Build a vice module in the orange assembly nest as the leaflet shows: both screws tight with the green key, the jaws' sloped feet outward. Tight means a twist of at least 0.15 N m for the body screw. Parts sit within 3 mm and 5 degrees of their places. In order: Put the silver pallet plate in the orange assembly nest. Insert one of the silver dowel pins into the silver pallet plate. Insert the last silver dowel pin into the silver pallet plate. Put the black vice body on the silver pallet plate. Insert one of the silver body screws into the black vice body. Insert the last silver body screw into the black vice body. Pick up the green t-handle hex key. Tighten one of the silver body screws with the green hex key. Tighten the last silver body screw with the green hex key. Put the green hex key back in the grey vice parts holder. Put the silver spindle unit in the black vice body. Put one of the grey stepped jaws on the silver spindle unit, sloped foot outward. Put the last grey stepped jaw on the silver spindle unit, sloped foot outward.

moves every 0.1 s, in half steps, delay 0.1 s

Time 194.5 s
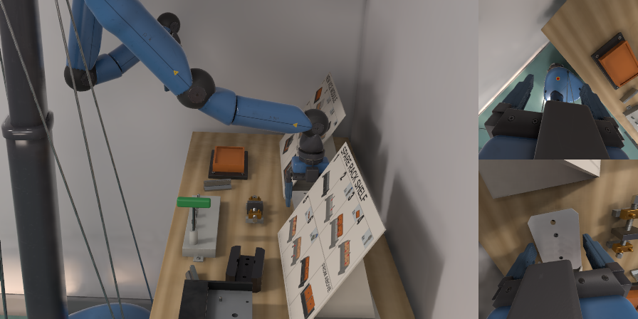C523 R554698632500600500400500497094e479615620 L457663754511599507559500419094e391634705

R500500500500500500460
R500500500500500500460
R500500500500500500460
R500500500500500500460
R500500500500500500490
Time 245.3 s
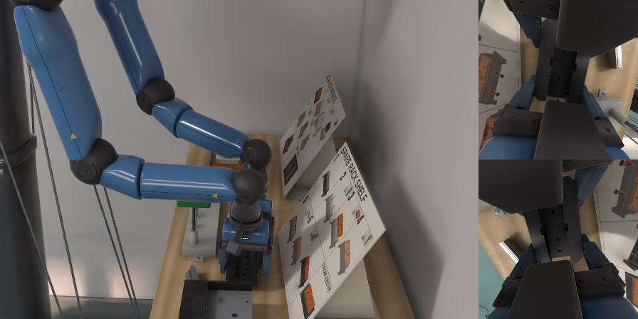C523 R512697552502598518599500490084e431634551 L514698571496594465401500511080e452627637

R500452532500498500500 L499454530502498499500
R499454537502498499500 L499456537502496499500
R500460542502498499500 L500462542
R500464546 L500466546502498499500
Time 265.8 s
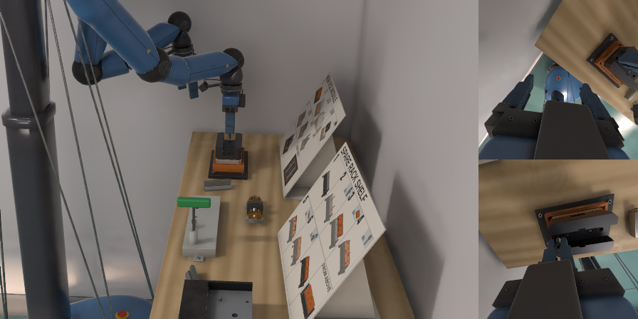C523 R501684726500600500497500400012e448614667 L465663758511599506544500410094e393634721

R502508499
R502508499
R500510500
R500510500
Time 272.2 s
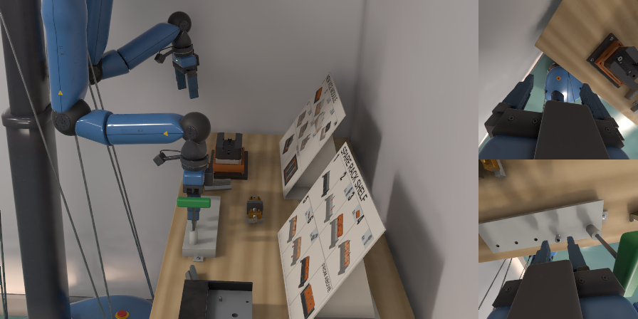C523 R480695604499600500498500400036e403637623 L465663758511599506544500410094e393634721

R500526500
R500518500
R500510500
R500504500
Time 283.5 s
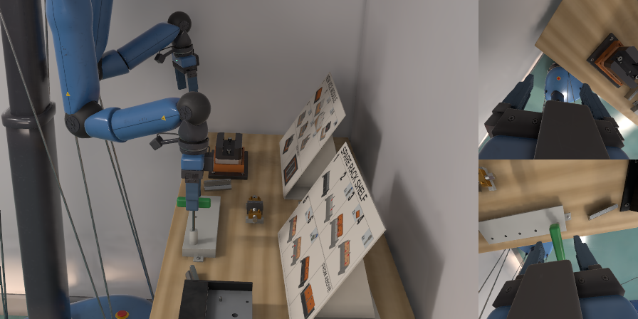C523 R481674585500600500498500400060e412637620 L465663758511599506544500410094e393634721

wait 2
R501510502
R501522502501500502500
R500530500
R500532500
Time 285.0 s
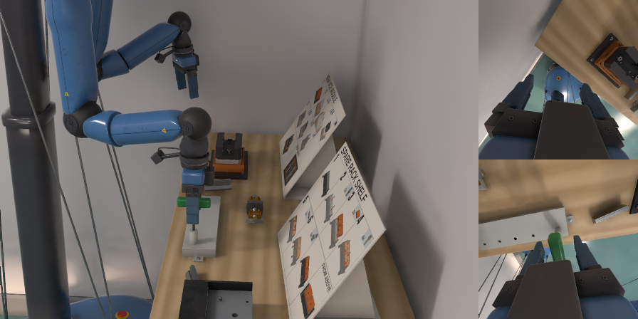C523 R481683585499600500498500400057e411637621 L465663758511599506544500410094e393634721

R500498500500500500460
R500498500500500500465
hold
hold
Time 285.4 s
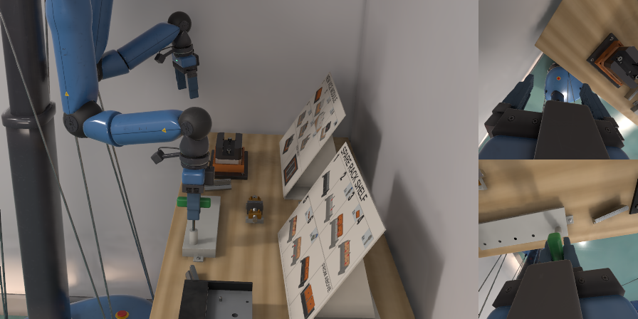C523 R481683585499600500498500400022e411637621 L465663758511599506544500410094e393634721

hold
hold
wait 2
R500490500
R500478500
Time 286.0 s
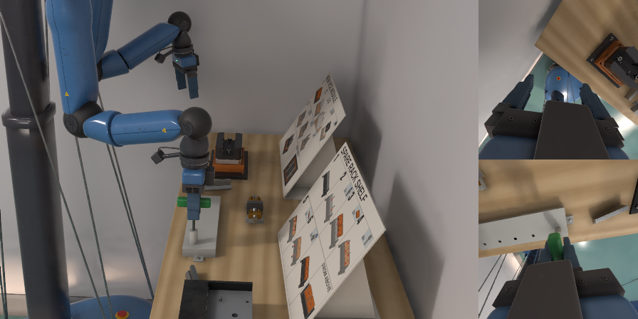C523 R481682585499600500498500400022e411637620 L465663758511599506544500410094e393634721

R500472500
R500468500
R500468500
R501468502
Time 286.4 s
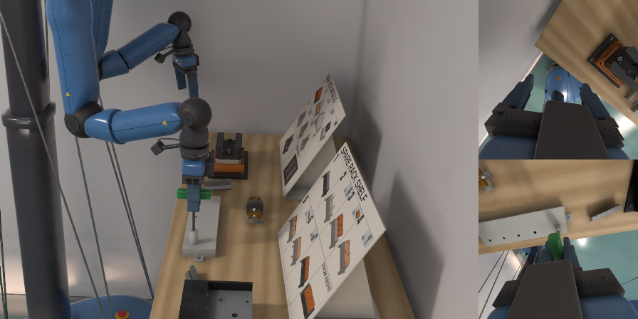C523 R481677585500600500498500400022e411637620 L465663758511599506544500410094e393634721

R502472503
R507476507
R526484526
R546490546
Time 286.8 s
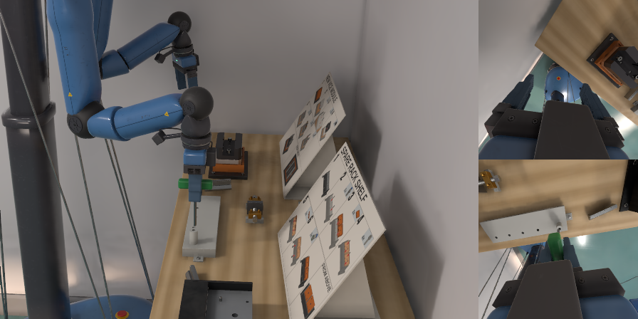C523 R484671588499600500498500400022e414636619 L465663758511599506544500410094e393634721

R562494561
R570498573503498500500
R569498578503490500500
R561498580502478499500
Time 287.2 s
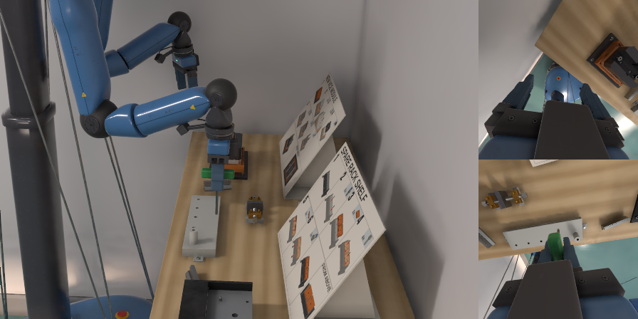C523 R496670601499600500500500400022e421635618 L465663758511599506544500410094e393634721

R539496580500460497500
R520496581502444499500
R505496587500424500500
R496494596500408500500
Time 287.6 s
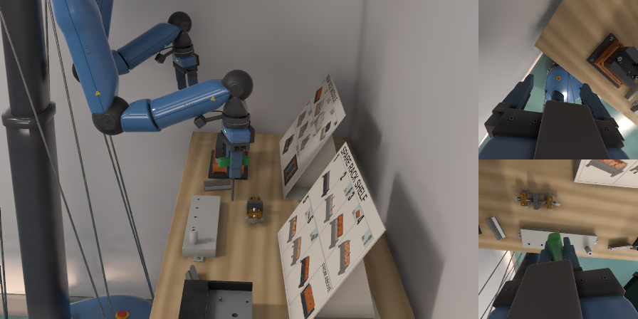C523 R504670618499600500534500406022e428634621 L466663758511599506544500410094e393634721

R493494602502400499500
R495496604503396500500
R496496606501394502500
R495494608500394500500
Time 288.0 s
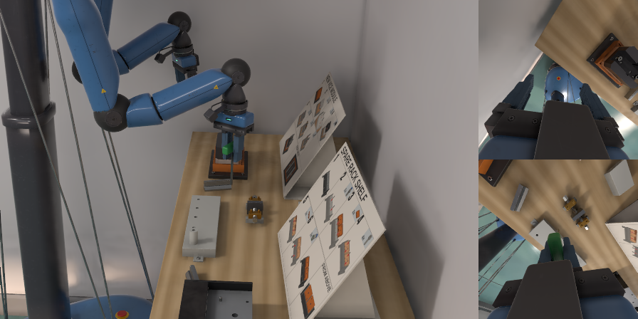C523 R503669641499600499590501457022e428634626 L465663758511599506544500410094e393634721

R495494608502396499500
R494494607502396499500
R496492606500394500500
R496494606500394500500
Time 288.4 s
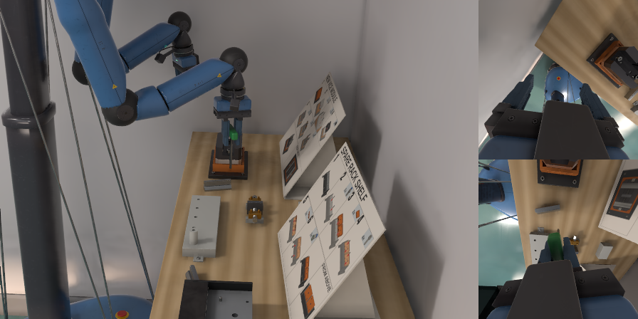C523 R502668665500600499594500535022e432633633 L465663758511599506544500410094e393634721

R496494606503394500500
R496494603503398500500
R496496593502410499500
R496496578502422499500
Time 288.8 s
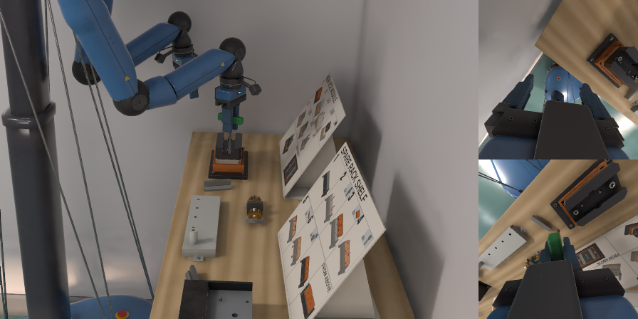C523 R501667688500600499541501591022e437629642 L465663758511599506544500410094e393634721

R497498558500440500500
R498502543500458500500
R499506527502472499500
R499508516502482499500
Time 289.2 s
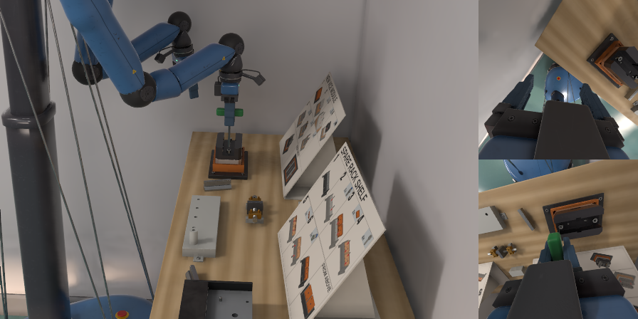C523 R500667700501600499499501600022e440626650 L465663758511599506544500410094e393634721

R500506507
R500504503500498500500
hold
R500500500
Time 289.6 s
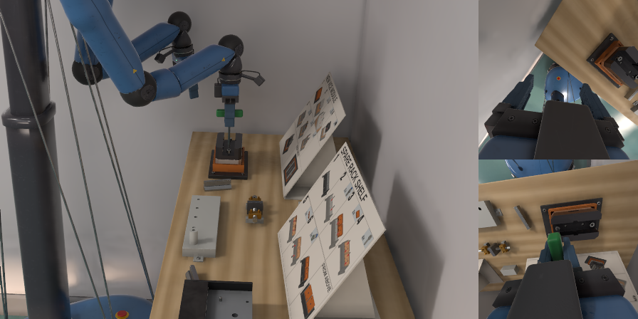C523 R500668701501600500495500600022e440626651 L465663758511599506544500410094e393634721

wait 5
R499504498501500502500
R499508498
R500510497501502502500
R500508500500506500500
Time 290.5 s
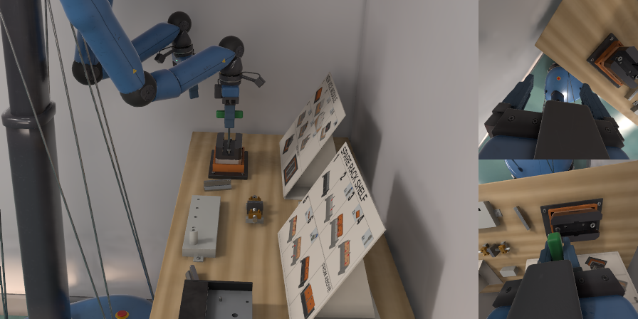C523 R500670701500600500495500600022e440626650 L465663758511599506544500410094e393634721

R500506500500508500500
R500504500500512500500
R498504501500516500500
R498502501500524500500
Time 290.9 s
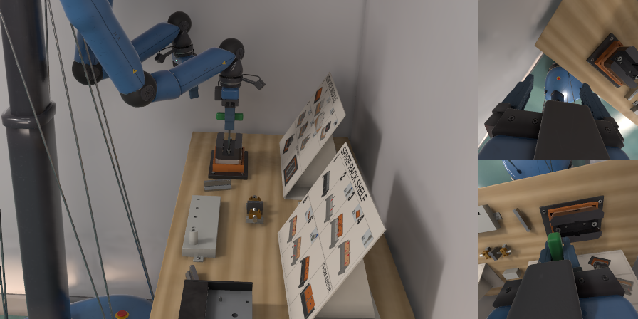C523 R501671701500600500502500600022e440626650 L465663758511599506544500410094e393634721

R498502501501558502500
R500502500501594502500
R500502500501610502500
R500502500500614500500
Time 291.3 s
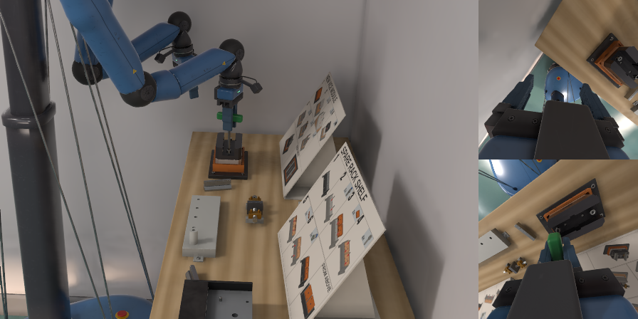C523 R501671701500600500544500590022e440626650 L465663758511599506544500410094e393634721

R498500501500614500500
R498500501500614500500
R500500500501614502500
R500500500501614502500
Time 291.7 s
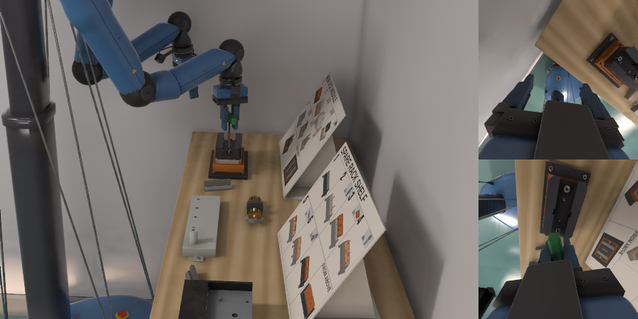C523 R500672701501600500597499525022e440626650 L465663758511599506544500410094e393634721

R500500500500614500500
R500500500500616500500
R500500500500616500500
R500500500501614502500
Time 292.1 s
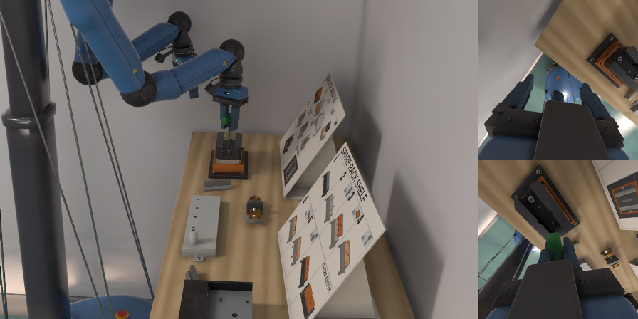C523 R501672701500600500574500433022e440626650 L465663758511599506544500410094e393634721

R500500500500614500500
R500500500500614500500
R500500500500614500500
R500500500500614500500
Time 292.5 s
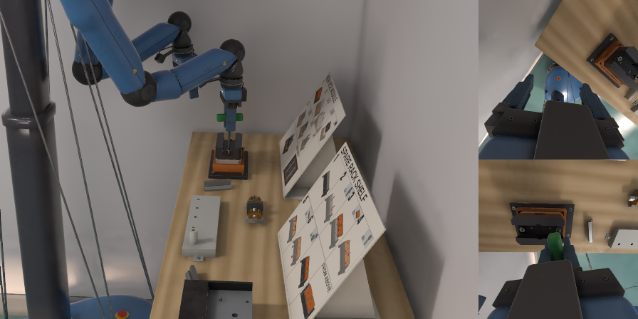C523 R501672701500600500497500400022e441626650 L465663758511599506544500410094e393634721

R499500498500614500500
R499500498502614499500
R499500498500614500500
R500500500500614500500
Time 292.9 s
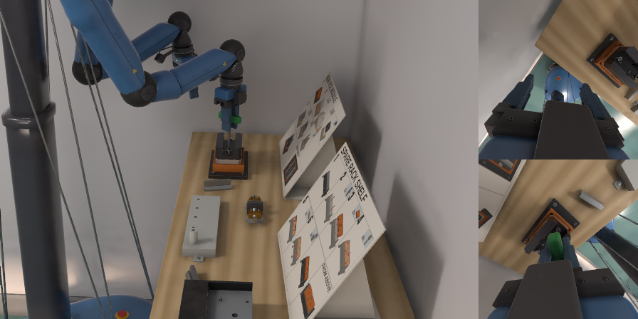C523 R501672701500600500429500430022e440626650 L465663758511599506544500410094e393634721

R498500501500614500500
R498500501500608500500
R500500500500566500500
hold
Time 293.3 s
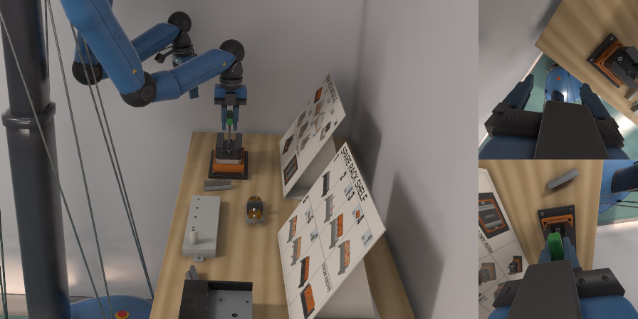C523 R501672701500600500400500507022e440626650 L465663758511599506544500410094e393634721

R500500500500504500500
hold
hold
R500490500500494500500
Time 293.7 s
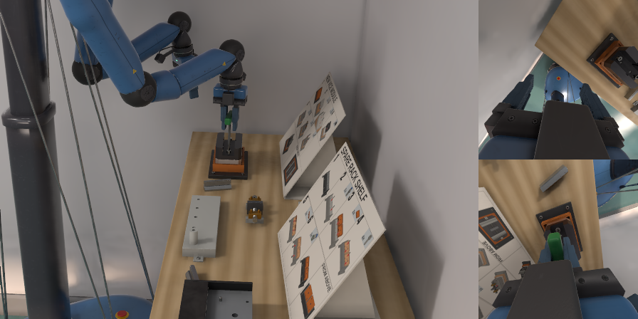C523 R501672701500600500401500517022e440626650 L465663758511599506544500410094e393634721

R500482500500480500500
R500484500500444500500
R500492500500406500500
R500496500500390500500
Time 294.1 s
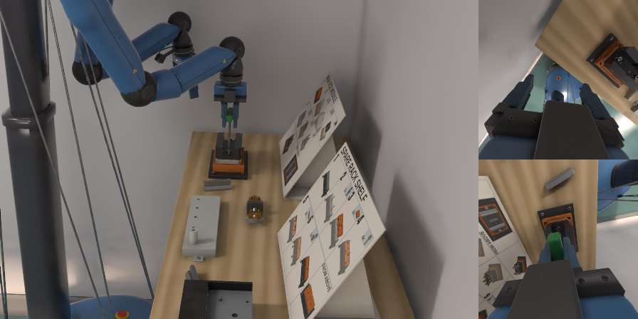C523 R501669701500600500400500496022e440626650 L465663758511599506544500410094e393634721

R500498500500386500500
R500500500500386500500
R500500500500386500500
R499500498498384501500
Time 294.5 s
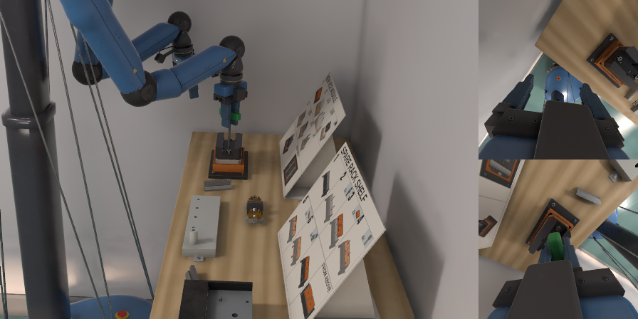C523 R501669701500600500437500422022e441626650 L465663758511599506544500410094e393634721

R500498500498384501500
R498498501500386500500
R498500501500386500500
R500500500500386500500
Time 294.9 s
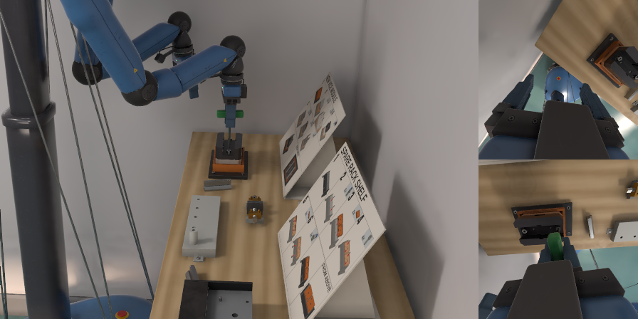C523 R501669701500600500530500405022e441625651 L465663758511599506544500410094e393634721

R500498500500386500500
R500500500500386500500
R499500498500386500500
R499498498500386500500
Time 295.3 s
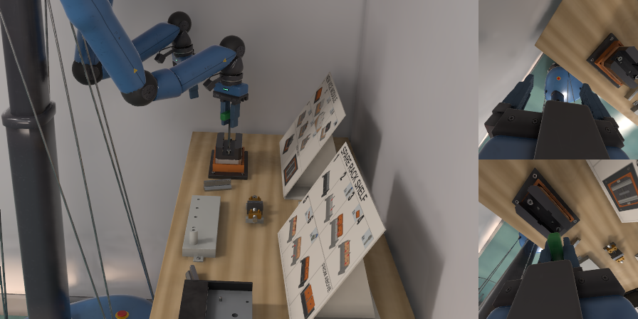C523 R501669701500600500592500461022e441625651 L465663758511599506544500410094e393634721

R500498500500384500500
R500500500500384500500
R498500501500386500500
R498500501500386500500
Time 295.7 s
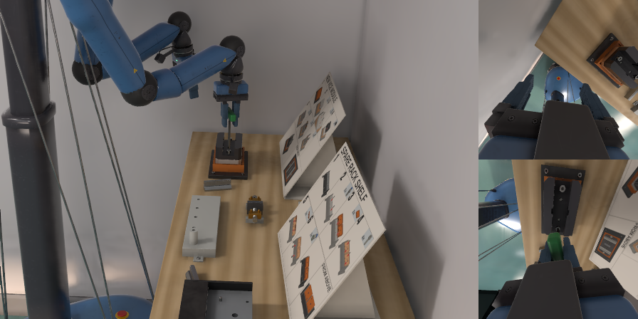C523 R501669701500600500589500546022e441625651 L465663758511599506544500410094e393634721

R500498500502386499500
R500498500502386499500
R499500498500384500500
R499500498500384500500
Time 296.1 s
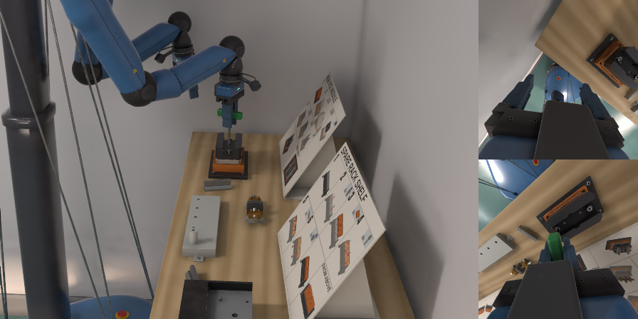C523 R500669701500600500532500595022e440626650 L465663758511599506544500410094e393634721

R500502500500394500500
R500510500500434500500
R500516500
R500512500500496500500
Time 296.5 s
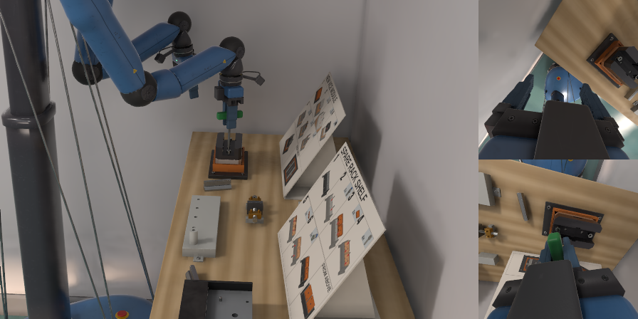C523 R500670701500600500462500592022e440626650 L465663758511599506544500410094e393634721

hold
hold
R498500501500550500500
R498500501500598500500
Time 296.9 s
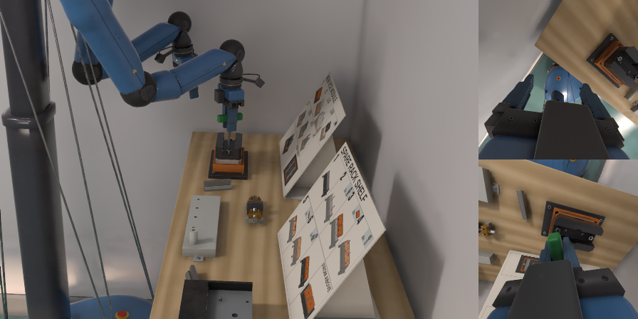C523 R501672701500600500460500592022e440626650 L465663758511599506544500410094e393634721

R500500500500614500500
R500500500500616500500
R500500500500616500500
R500500500500616500500
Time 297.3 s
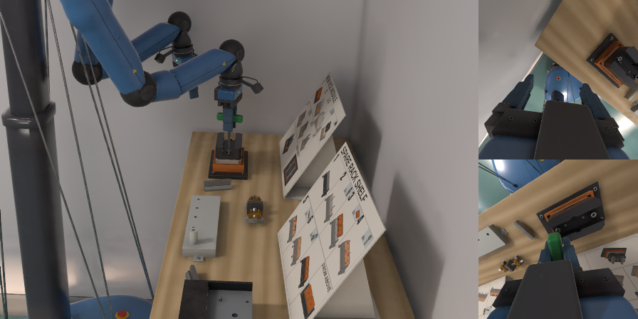C523 R501672701500600500538500592022e440626650 L465663758511599506544500410094e393634721

R500500500500616500500
R500500500500616500500
R500500500500616500500
R500500500500616500500
